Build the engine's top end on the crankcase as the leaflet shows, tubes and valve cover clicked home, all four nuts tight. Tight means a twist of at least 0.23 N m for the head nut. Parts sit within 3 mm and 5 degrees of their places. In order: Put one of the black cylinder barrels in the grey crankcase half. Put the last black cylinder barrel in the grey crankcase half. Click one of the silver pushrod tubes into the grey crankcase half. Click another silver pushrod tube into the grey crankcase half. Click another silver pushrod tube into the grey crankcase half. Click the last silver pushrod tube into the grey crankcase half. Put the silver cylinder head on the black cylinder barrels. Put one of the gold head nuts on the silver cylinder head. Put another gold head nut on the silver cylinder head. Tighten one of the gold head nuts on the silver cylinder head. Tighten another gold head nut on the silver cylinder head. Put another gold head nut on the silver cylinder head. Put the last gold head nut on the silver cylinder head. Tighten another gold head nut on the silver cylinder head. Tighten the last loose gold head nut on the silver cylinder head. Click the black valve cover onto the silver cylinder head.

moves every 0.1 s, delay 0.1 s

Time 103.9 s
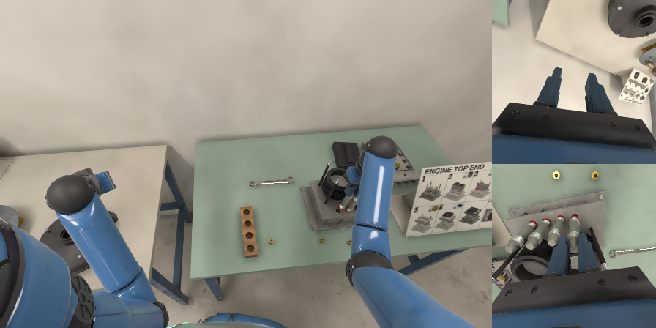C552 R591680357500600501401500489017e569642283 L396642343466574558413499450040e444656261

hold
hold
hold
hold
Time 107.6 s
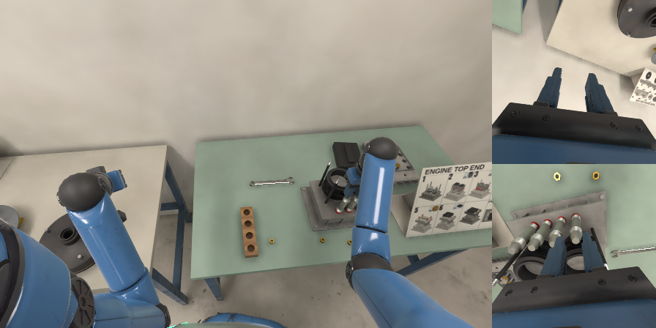C552 R594677354504600504400504496040e569644278 L409642347474575561408499461040e446656260

R527477467511517491500 L552500514500515500500
R528478466510518492500 L552500514500515499500
R528478465510518493500 L551500514500515499500
R528479465511517493500 L550500514501515499500
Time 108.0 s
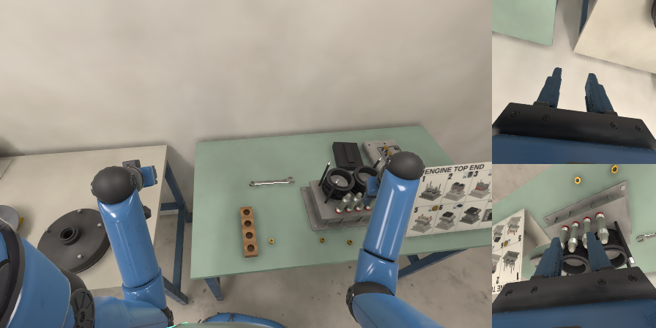C552 R605667340518597517404514523040e567650266 L431642353488576564402499483040e447656262

R528479466512517494500 L547500513501514500500
R528479465513517494500 L537500510501511500500
R528478465514516494500 L526499507501508499500
R528478465514515495500 L514499503501505499500
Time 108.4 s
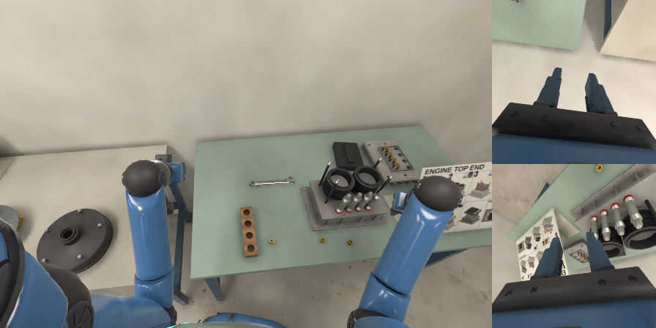C552 R617657324533590529414516549040e565654253 L449643358500575566400499501040e448656263

R527478465515515496500
R525478467515515496500
R523479469515513496500
R519483476512510497500
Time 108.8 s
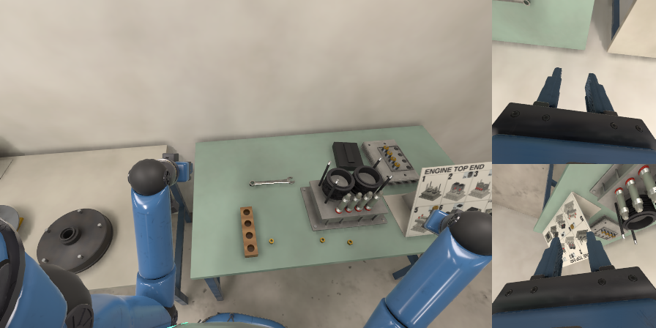C552 R629648310546580540428506570040e562655244 L452642359502574567400499504040e449656263

R514489483508507498500
R507495492504504499500
R502499498
hold
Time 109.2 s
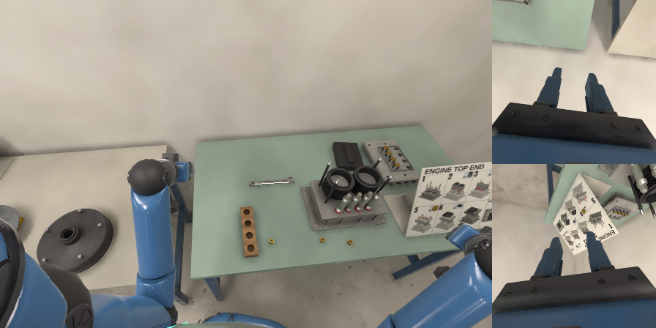C552 R634644304551574544435500576040e561656241 L452642359502574567400499504040e448656263

hold
L500500500
hold
L499500500
hold
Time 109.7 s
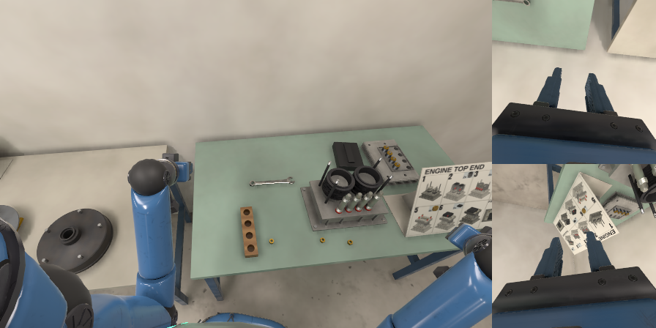C552 R634644304551574544435500576040e561656241 L452643359502574567400499504040e449656263

R500499500
hold
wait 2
B501497501
B503492503
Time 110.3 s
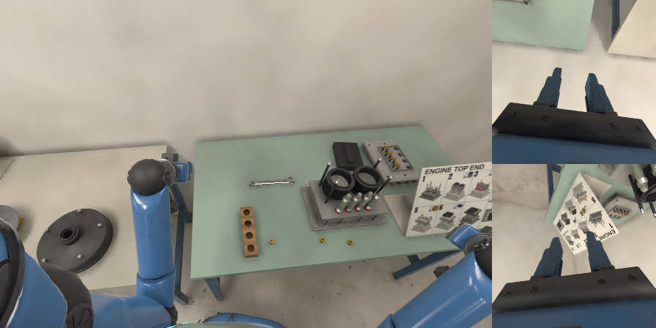C552 R634643304551574544435500576040e561656242 L451643359502574567400499504040e449656263

B505485506
B507479508
B510473509
L504500500 B512467511
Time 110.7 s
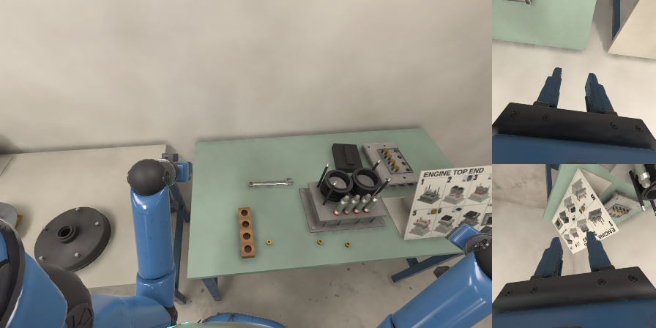C552 R634643304551574544435500576040e562656242 L452643359502574567400500504040e450656263

B514461513
B516457515
B518453516
B519448518
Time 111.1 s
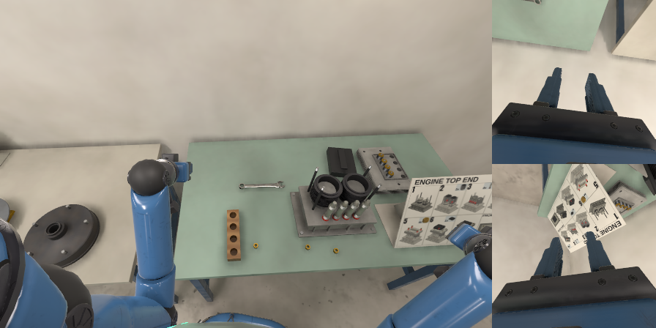C552 R634643304551574544435500576040e564656243 L452643359502574567400500504040e452656264

B521444520
B522442521
B523439521
B524436522
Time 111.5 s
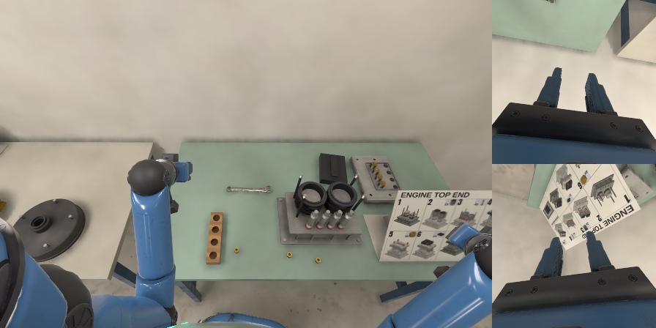C552 R634643304551574544435500576040e561656242 L451643359502574567400500504040e449656263

B525434523
B525434523
B525433523
B525433523
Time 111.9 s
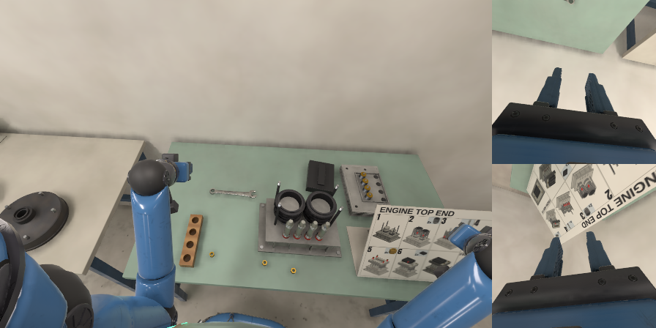C552 R634643304551574544435500576040e565656243 L451643359502574567400499504040e452656263

B525434523
B524435523
B524437522
B523439521
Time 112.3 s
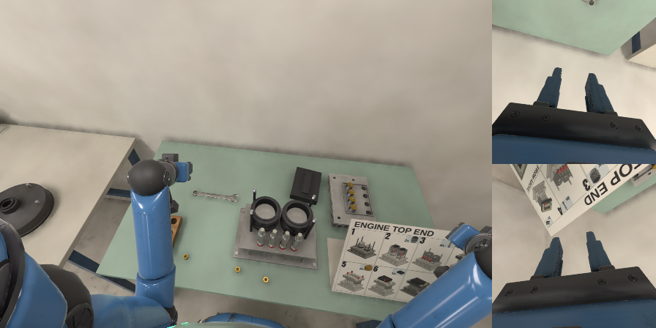C552 R634644304551574544435500576040e564656243 L451643359502574567400499504040e452656263

B522442520
B520445519
B519450518
B517454517
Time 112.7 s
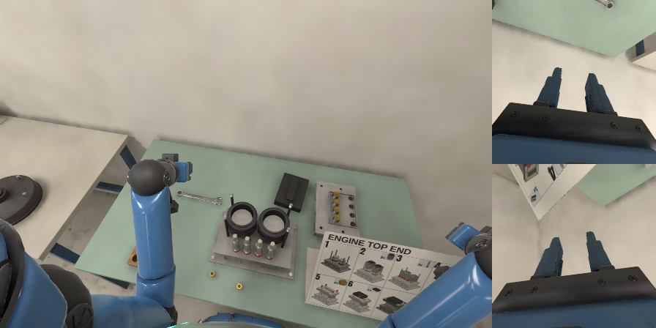C552 R634644304551574544435500576040e563656242 L451643359502574567400499504040e450656263

B515458515
B513463512
B512469511
B510474509
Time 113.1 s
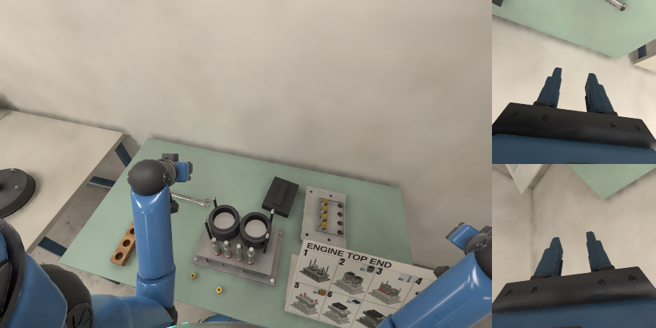C552 R634644304551574544435500576040e562656242 L451643359502574567400499504040e449656263

B507480507
B504486505
B502493502
hold
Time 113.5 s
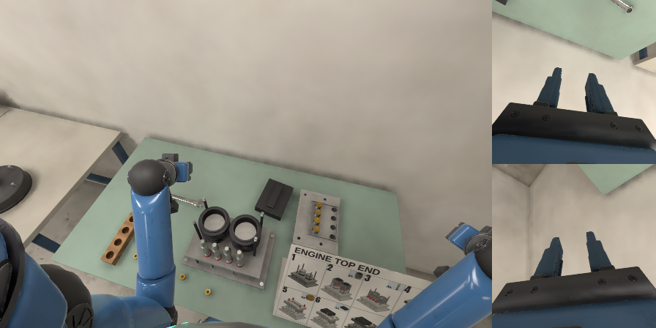C552 R633644303551574543435500576040e560656241 L451643358502574567400499504040e448656263

hold
hold
hold
hold
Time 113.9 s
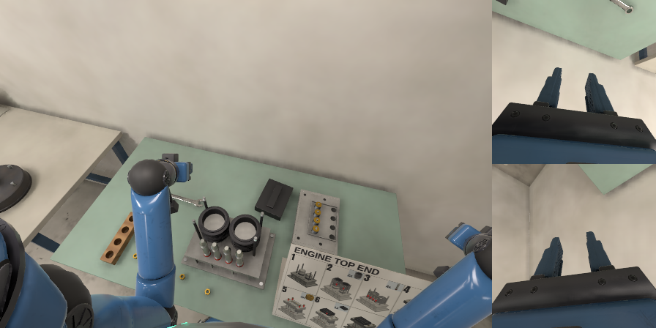C552 R634643304551574544435500576040e562656242 L452643359502574567400500504040e449656263

hold
hold
hold
hold
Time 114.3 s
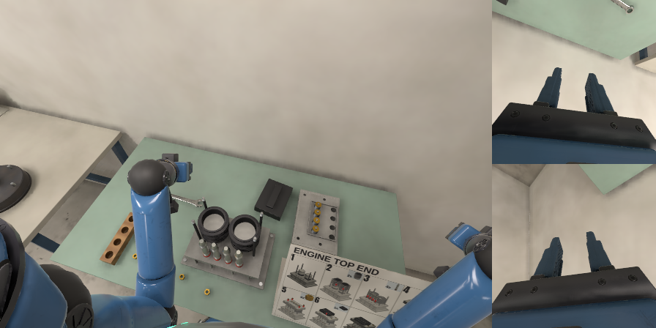C552 R634644304551574544435500576040e560656241 L451643359502574567400499504040e448656263

hold
L512501495497504501500
L526502489494509502500
L538503483491513502500
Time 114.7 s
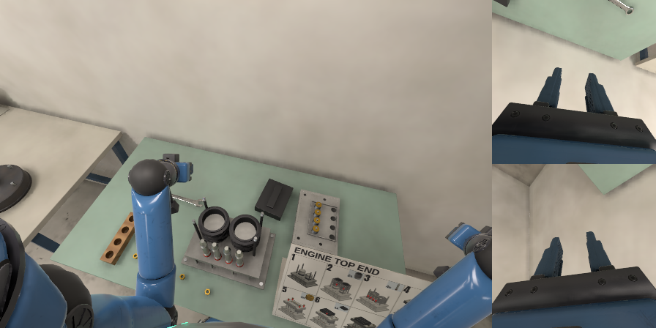C552 R634643304551574544435500576040e561656241 L455643357504576564400499508040e449656264

L546504480489515502500
L549504479491517502500
L550504478494518501500
L550503478496519498500
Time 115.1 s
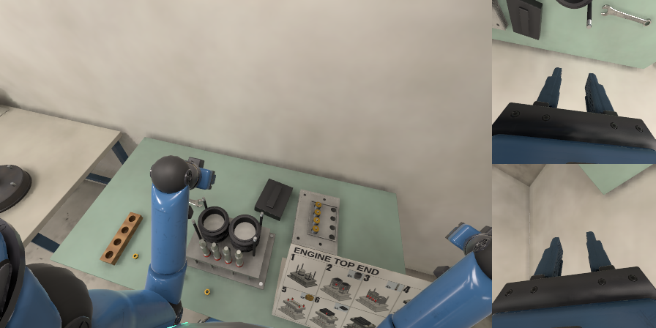C552 R634644304551574544435500576040e561656241 L475645348515584552405498531040e452655267

L551502479497519497500
L551503479497520496500
L551503479497520495500
L551502478496520495500
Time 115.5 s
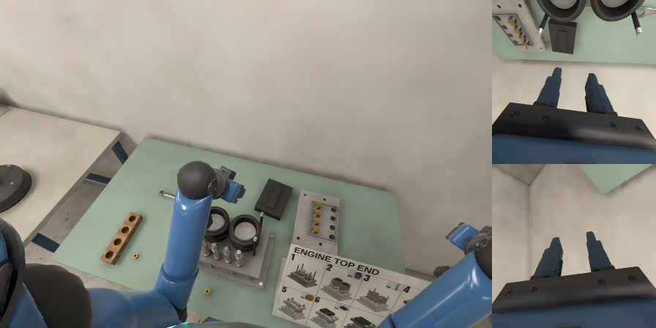C552 R634643304551574544435500576040e561656242 L497646339532586541418503557040e455655267

L552501477495521495500
L551501477493521495500
L550501477493521495500
L549502477493521496500
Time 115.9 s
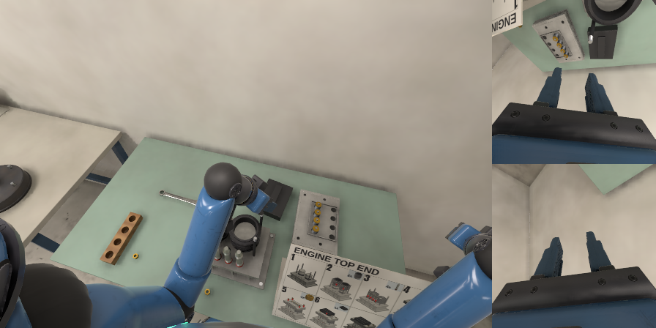C552 R634643304551574544435500576040e561656241 L519647329547586521440514579040e461654271

L548502477492520496500
L547502477491520496500
L545502477491519497500
L544502477490518498500
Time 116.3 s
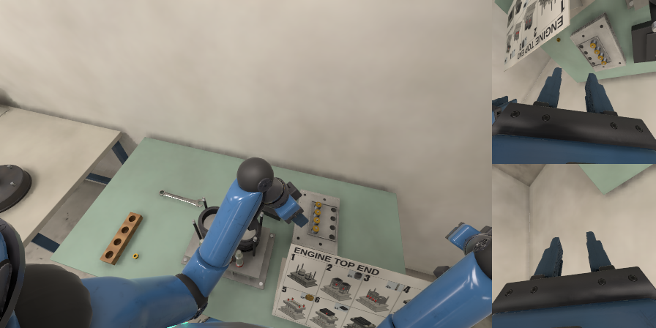C552 R634643304551574544435500576040e561656241 L540648319554584495467526591040e469651277

L543501477490518499500
L543501478490517499500
L544501478490517498500
L547500478491517494500
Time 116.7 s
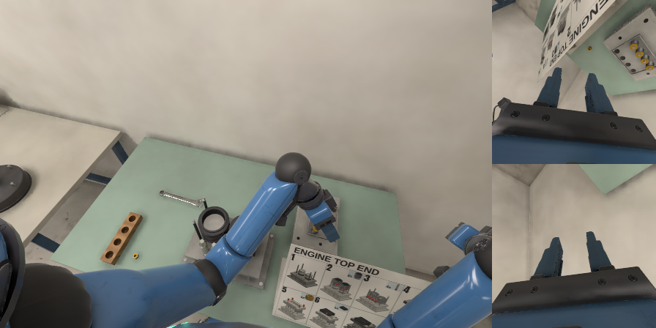C552 R634643304551574544435500576040e561656241 L556649310550582472488538592040e478646282

L548500478493516490500
L546500479494515488500
L540501482494513488500
L524508490497507492500
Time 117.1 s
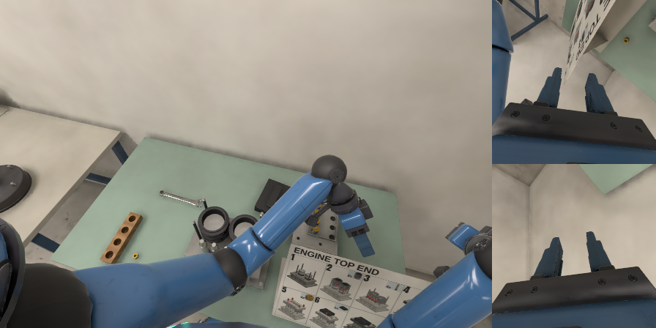C552 R634643304551574544435500576040e561656241 L579650299550570448520549585040e492638286

L509515497499502497500
L501517500
L499514501
L499508501
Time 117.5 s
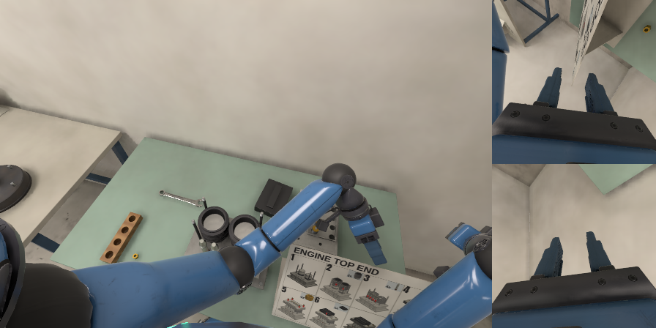C552 R634643304551574544435500576040e561656241 L583656298550566445526550583040e491639285

hold
hold
hold
hold
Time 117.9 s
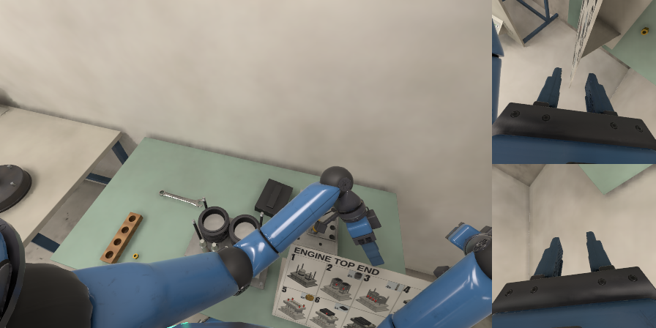C552 R634643304551574544435500576040e561656241 L583657298551566445525550583040e491639285

hold
L500499500
L501499500
hold
hold
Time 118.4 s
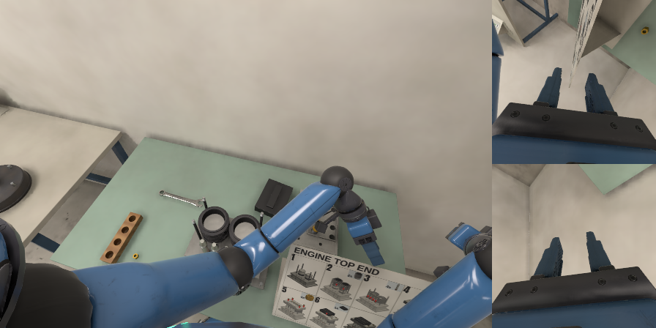C552 R634643304551574544435500576040e561656241 L583657298551566445525550583040e491639285

hold
L499508498
L498516496
L497517494
L497515494
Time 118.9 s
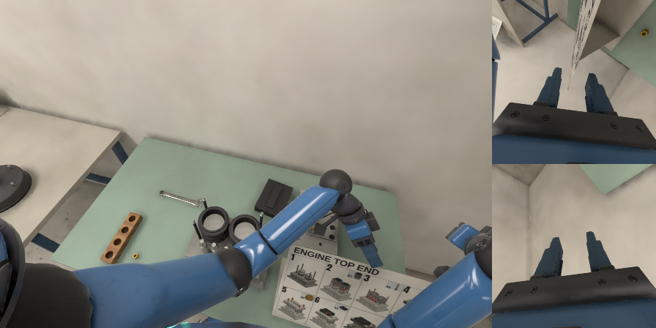C552 R634643304551574544435500576040e561656241 L583662297551566445525550583040e490640283

L498514494501499500500
L498513493
L498512493
L498510494
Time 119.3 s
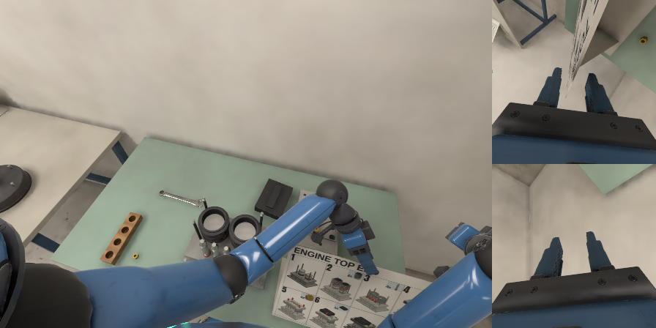C552 R634643304551574544435500576040e561656241 L582668294551567446525549584040e487643281

L498506496
hold
L500500500
L500500500500500500460
hold
